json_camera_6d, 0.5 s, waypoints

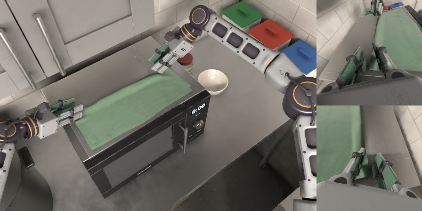R -2 -154 1036, -65 57 50, -26 -78 56, 30. L -280 10 928, 58 -32 75, 77 50 -39, 30. Camera 1081, -3 -58 -81
{"right": {"position": [-0.002, -0.154, 1.036], "rotation": [-0.713, -0.241, -0.659, -0.256, -0.785, 0.564], "gripper": 0.030}, "left": {"position": [-0.280, 0.010, 0.928], "rotation": [0.246, -0.805, -0.540, 0.775, 0.498, -0.389], "gripper": 0.030}}

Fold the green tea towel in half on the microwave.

{"right": {"position": [0.006, -0.166, 1.024], "rotation": [-0.713, -0.241, -0.659, -0.256, -0.785, 0.564], "gripper": 0.030}, "left": {"position": [-0.285, 0.006, 0.911], "rotation": [0.246, -0.805, -0.540, 0.775, 0.498, -0.389], "gripper": 0.030}}
